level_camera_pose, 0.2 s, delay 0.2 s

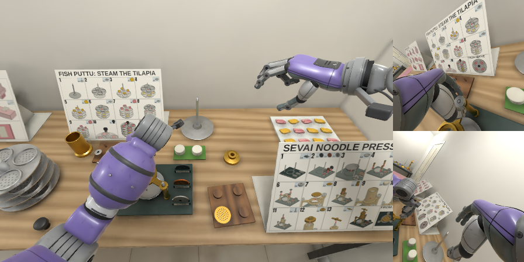R 183 259 351, -38 87 32, -66 -50 56, 60, tips 15 10 124, 24 85 125, 7 85 125, -10 40 66. L -167 497 348, 0 100 0, 75 0 -66, 22, tips 16 -30 123, 23 -67 125, 6 -66 124, -10 -41 65. Base. Head 0 48. Camera 621, 0 74 67, 100 0 0
R546565338462587532434450556060t500500500i500500500m500500500r500500500 L458624337500600500575500434022t500500500i500500500m500500500r500500500 B500500500 E500500

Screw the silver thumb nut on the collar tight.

R546565338462587532434450556059 L458624337500600500505500400005t503469487i498518495m499518493r500500496
